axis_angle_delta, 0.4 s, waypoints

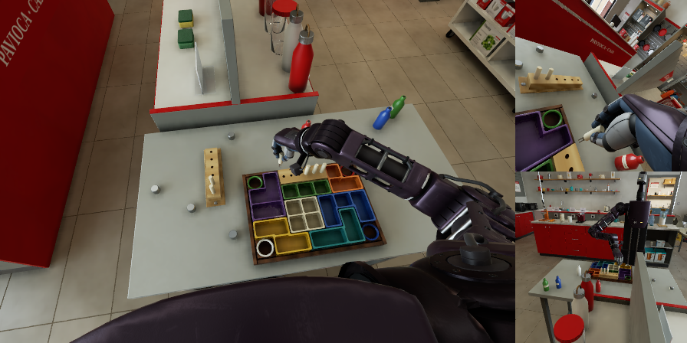R 451 -131 154, 4 2 -100, 86 51 4, 4, tips 13 31 105, 21 48 105, 6 49 105, -9 34 48, -18 34 43. Base. Camera 115 -13 700, 48 -7 -88, -15 -99 0

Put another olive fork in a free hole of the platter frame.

position: -1.1 -6.1 -2.2; rotation: -0.42 -0.90 0.13 0.4; gripper: 0.0; thumb: 0.1 1.2 -0.4; index: -0.2 -0.6 -0.2; middle: -0.1 -0.6 -0.3; ring: 0.0 0.0 0.0; little: 0.0 0.0 0.0
base: 0.0 0.0 0.0
